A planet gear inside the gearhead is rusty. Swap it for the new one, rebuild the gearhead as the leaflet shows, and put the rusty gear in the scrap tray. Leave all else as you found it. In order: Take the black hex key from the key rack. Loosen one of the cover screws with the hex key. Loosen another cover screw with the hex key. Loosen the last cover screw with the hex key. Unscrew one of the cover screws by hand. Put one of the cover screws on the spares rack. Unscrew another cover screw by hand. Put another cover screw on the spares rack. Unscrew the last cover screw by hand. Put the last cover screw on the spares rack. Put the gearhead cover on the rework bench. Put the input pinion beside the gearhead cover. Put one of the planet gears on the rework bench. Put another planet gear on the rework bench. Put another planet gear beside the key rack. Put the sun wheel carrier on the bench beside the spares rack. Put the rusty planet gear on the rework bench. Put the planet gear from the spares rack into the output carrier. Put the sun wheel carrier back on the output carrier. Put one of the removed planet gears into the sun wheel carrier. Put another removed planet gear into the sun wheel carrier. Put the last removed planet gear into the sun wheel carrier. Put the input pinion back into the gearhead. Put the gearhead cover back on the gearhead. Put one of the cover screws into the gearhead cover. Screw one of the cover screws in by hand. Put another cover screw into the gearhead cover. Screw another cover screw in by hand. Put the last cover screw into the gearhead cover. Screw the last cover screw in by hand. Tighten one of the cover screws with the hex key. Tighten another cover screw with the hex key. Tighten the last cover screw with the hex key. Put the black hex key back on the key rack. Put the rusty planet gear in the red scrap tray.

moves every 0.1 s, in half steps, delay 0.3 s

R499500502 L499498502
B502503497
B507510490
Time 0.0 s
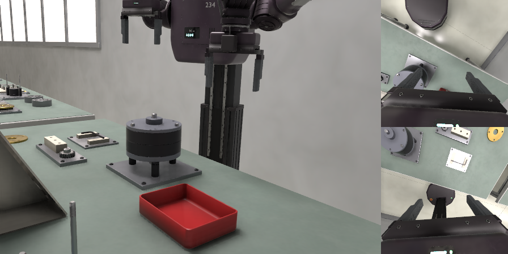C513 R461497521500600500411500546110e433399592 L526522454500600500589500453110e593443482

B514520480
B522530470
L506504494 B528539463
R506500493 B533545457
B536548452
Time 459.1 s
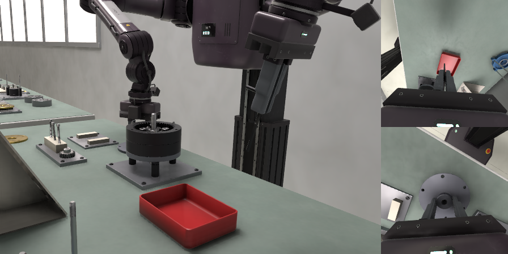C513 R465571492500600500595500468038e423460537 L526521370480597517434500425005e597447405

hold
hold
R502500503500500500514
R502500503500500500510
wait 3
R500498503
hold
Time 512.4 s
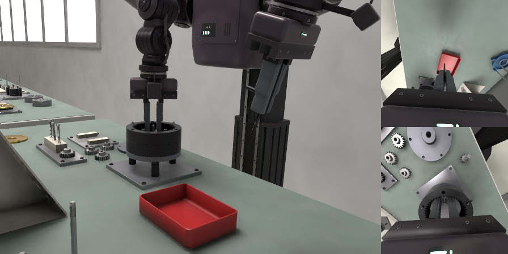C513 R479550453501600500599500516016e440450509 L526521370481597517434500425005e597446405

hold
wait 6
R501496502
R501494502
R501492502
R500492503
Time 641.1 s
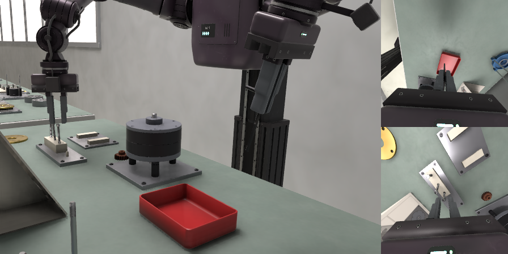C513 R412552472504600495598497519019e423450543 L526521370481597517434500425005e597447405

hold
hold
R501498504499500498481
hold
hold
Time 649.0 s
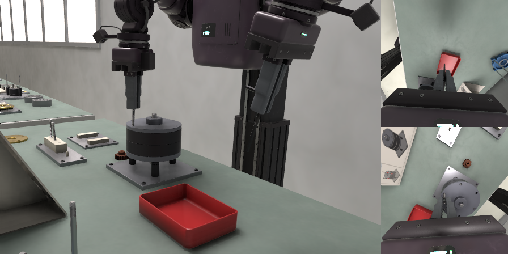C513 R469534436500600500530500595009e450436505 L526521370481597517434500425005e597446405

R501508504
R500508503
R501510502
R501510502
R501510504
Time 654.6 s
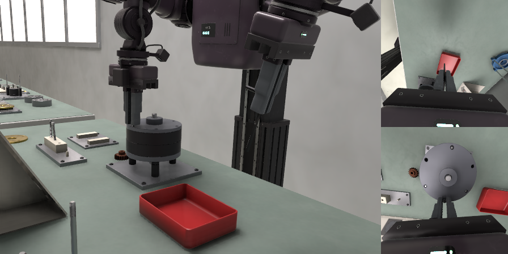C513 R469542436499600500573500432009e443457504 L526521370481597517434500425005e597446405

R501500504500590500500
R501500504500592500500
R502500503500592500500
R502500503500592500500
R502502503499590498500
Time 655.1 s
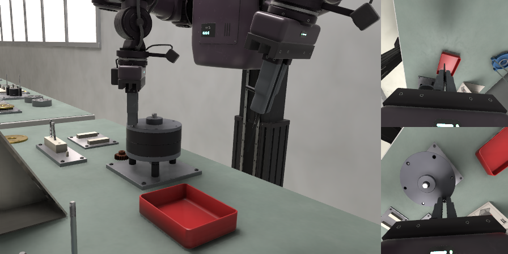C513 R469542436500600500495500400009e442462504 L526521370481597517434500425005e597446405

R502500503499590498500
R502500503500592500500
R501500504500592500500
R501500504499590498500
R501500504499592498500
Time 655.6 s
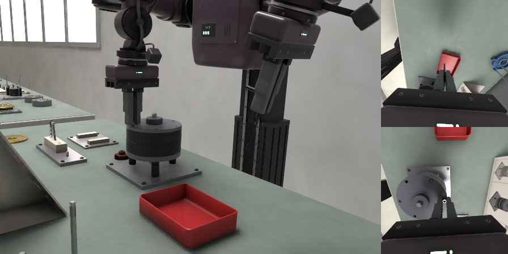C513 R469542436500600500426500433009e442462504 L526521370481597517434500425005e597446405

R502500503500590500500
R502500503500564500500
hold
hold
R501500504500500500507e505492496
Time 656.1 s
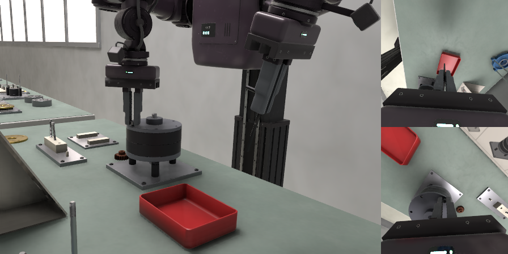C513 R469542436499600500402499522009e442462504 L526521370481597517434500425005e597446405

hold
hold
hold
hold
hold
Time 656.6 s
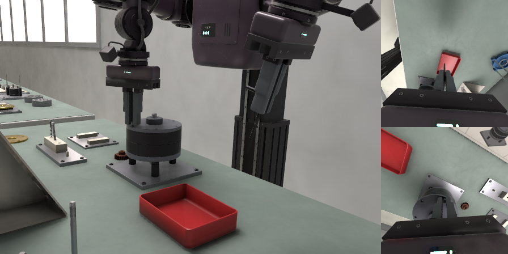C513 R469542436499600500406499533009e442461503 L526521370481597517434500425005e597446405

hold
R500498503500488500500e505490496
R500498503500472500500e507476497
R501498502500444500500e513450494
R501498504500412500500e518442493
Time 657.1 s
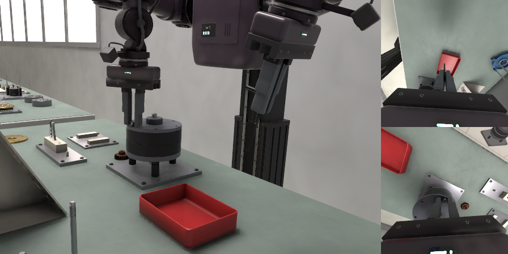C513 R469543436499600500406499533016e442461503 L526521370481597517434500425005e597446405

R501498504500394500500
R501500504500392500500
R500498503500392500500e517470496
R500498503500390500500
R500498503500390500500
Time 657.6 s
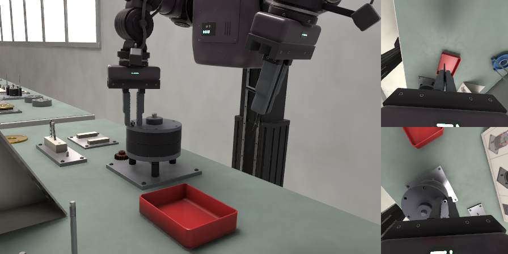C513 R469543437499600500408500461016e445450503 L526521370481597517434500425005e597446405

R500496503500390500500e521470494
R500498503500390500500
R501498504500390500500
R501500504500390500500e527470496
R500498503500390500500e522478495
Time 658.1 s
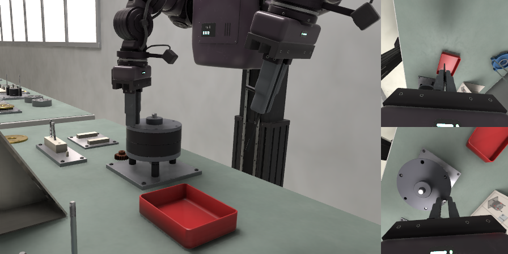C513 R469542436500600500477500403016e449442503 L526521370481597517434500425005e597446405

R500498503500392500500e512492496
R501498504500392500500e507498497
R501500504500390500500e500506497
R500498503500390500500e499506496
R500498503500390500500e502502496
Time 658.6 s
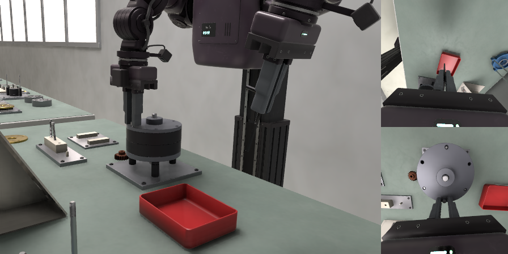C513 R469542436500600500573500432016e454435502 L526521370480597517434500425005e597446405

R502500503500390500500e505504496
R502500503500390500500e505504496
R500498503500390500500e500506497
R498498504500390500500e500504497
R498498504500392500500e505502496
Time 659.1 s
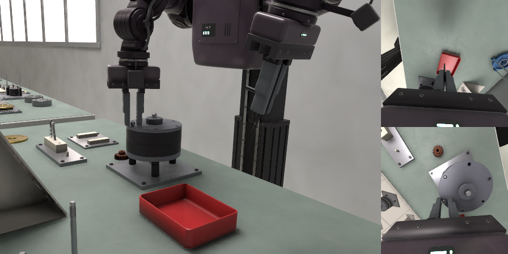C513 R469543436500600500592500539016e454435502 L526521370481597517434500425005e597446405

R500498503500424500500
R501498504500468500500
R502498503
R500498503500500500495
hold
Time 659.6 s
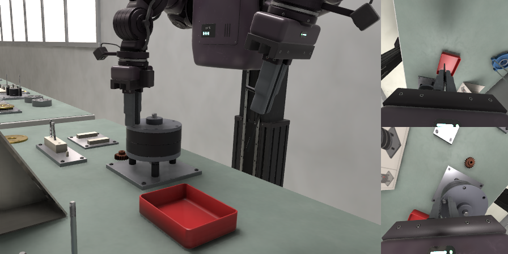C513 R469543436500600500530500595016e455434502 L526521370481597517434500425005e597447405

R500498503500500500495
hold
R501500504500500500497
hold
R501500504500502500500
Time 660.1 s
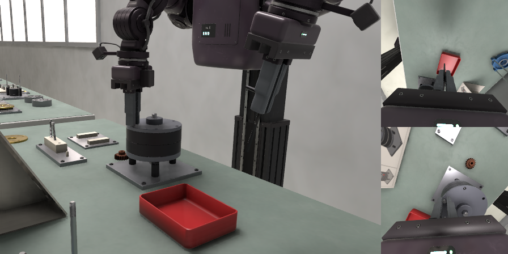C513 R469542436500600500529500596011e455434502 L526521370481597517434500425005e597447405

R501500504500534500500
R501500504500578500497
R501500504499604498500
R501500504499610498500
R501500504500610500500
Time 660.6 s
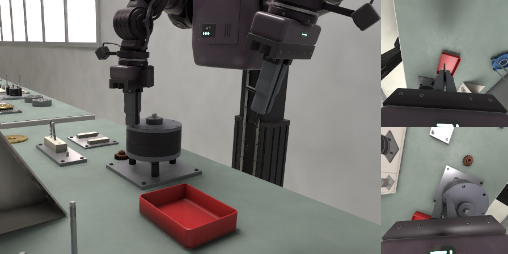C513 R469542436499600500547500588009e455435502 L526521370481597517434500425005e597447405

R501500504500610500500
R501500504500610500500
R501500504500610500500
R501500504500608500500e492524496
R501500504500608500500e499510496
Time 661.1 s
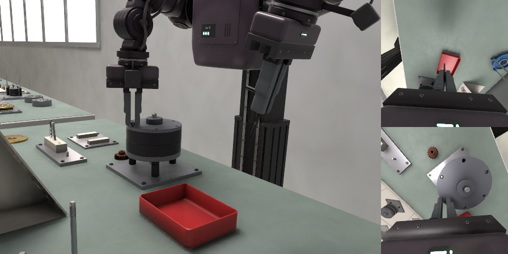C513 R469542436500600500599500515009e448444503 L526521370481597517434500425005e597447405

R502500506500610500500e503502498
R502498506500610500500e503506498
R502498506500610500500e505504496
R502498503500610500500e503504495
R502498503500610500500e505502493
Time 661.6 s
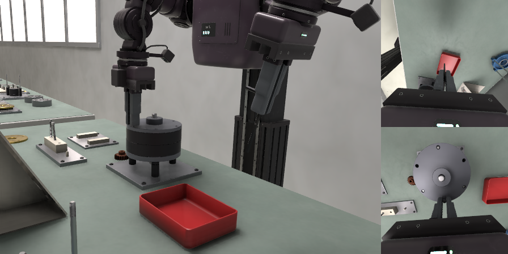C513 R469542436500600500554500416009e446448503 L526521370481597517434500425005e597446405

R502498503500610500500e506496495
R502498503500610500500e505500496
R501498504500610500500e503504498
R501498504500610500500e503502498
R501498504500608500500e502504496
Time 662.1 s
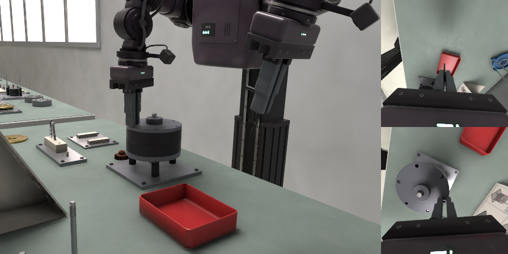C513 R469543436500600500454500411009e446448503 L526521370481597517434500425005e597446405

R501498504500608500500e503502498
R501498504499610498500e503504498
R501498504500588500500e505500496
R501498504500558500500
R501498504500530500500
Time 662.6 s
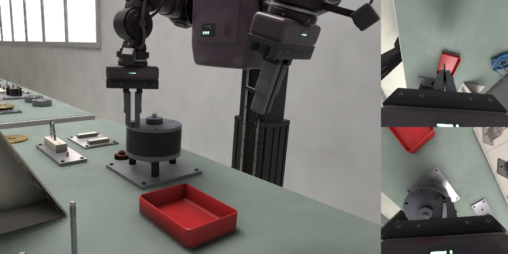C513 R469543436500600500401500485009e446449503 L526521370481597517434500425005e597446405

hold
hold
hold
hold
hold
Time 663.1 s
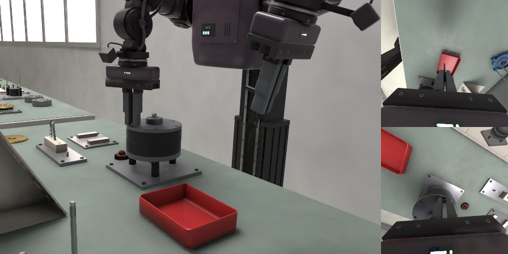C513 R469543436500600500406500533009e445449503 L526521370481597517434500425005e597446405

hold
R501496504
hold
hold
R501494504
hold
R501498504
hold
hold
hold
hold
hold
R501498504500500500507
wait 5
R500498503498496501500
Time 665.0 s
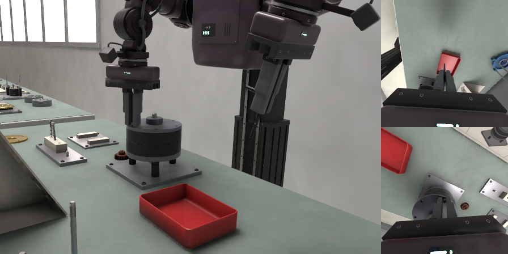C513 R469543436500600500405500533009e445449503 L526521370481597517434500425005e597446405

R500500503498482501500
R501500504500460500500
R501498504500428500500
R501498502500402500500e518474493
R500498503500392500500
